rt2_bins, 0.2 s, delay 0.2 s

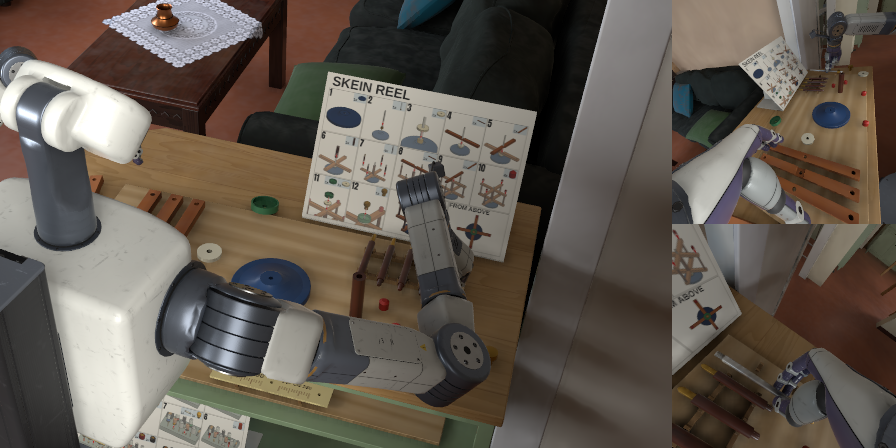R 599 -348 789, 8 30 -95, 19 -94 -28, 5, tips 15 36 124, 24 56 126, 6 56 125, -10 42 56, -22 42 51. L 456 252 930, -21 -27 -94, -79 61 0, 96, tips 15 12 123, 21 -106 124, 4 -106 125, -13 -107 122, -28 -104 102. Base. Camera -631 -614 1928, 72 28 -64, 40 -92 6

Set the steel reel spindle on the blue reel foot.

0 131 159 146 135 102 133 255 128 128 128 128 128 128 128 128 128 128 128 128 128 128 128 128 128 128 128 128 128 0 128 128 128 128 128 128 128 128 128 128 128 128 128 128 128 128 128 128
